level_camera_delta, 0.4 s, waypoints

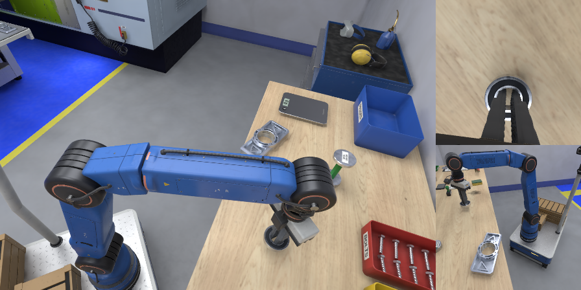R 210 680 269, -1 100 0, 43 0 -90, 9. Camera 731, 5 74 67, 100 -6 0

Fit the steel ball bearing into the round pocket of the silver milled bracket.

R500495500500500500516
